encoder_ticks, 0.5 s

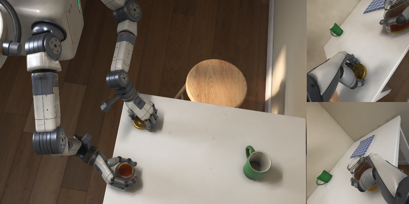R joints 30 65 -112 91 127 87 58, 360 -385 51, 95 24 -19, 24 -97 1, 32, tips 20 22 121, 19 71 122, 4 66 124, -12 70 120, -27 79 109. L joints 44 -6 -94 81 9 -72 74, 348 -179 15, 0 0 -100, -92 40 0, 52, tips 15 -14 125, 21 -80 126, 4 -81 126, -12 -75 122, -27 -77 109. Torso joints 585. Camera 454 -872 1528, -4 46 -89, 99 15 3
2384,2782,778,3082,3496,3038,2711,32,20,22,121,19,71,122,4,66,124,-12,70,120,-27,79,109,2554,1975,983,2965,2153,1224,2890,52,15,-14,125,21,-80,126,4,-81,126,-12,-75,122,-27,-77,109,585

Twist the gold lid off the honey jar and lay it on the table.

2379,2789,776,3088,3490,3039,2719,57,18,7,124,19,87,125,4,87,125,-12,84,122,-27,91,109,2559,1978,989,2987,2159,1205,2886,74,15,1,125,21,-95,126,4,-95,126,-12,-93,122,-27,-94,107,585
